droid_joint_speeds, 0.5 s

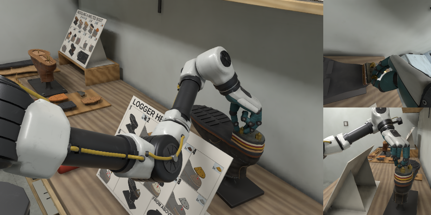R joints 44 33 69 -10 -101 63, 498 -590 237, 1 0 -100, 5 -100 0, 10, tips 15 34 125, 23 60 125, 6 58 125, -10 41 57, -22 42 52. Torso joints 405. Base. Camera -270 -427 658, 89 9 -44, 12 -99 4

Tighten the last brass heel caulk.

[0.46, -0.16, -0.79, -0.38, -0.15, 0.76, 1.00, 0.000, 0.000, 0.000, 0.000, 0.000, 0.000, 0.000, 0.000, 0.000, 0.001, 0.003, -0.002, -0.001, 0.000, -0.002, 0.000, 0.000, 0.000, 0.000]
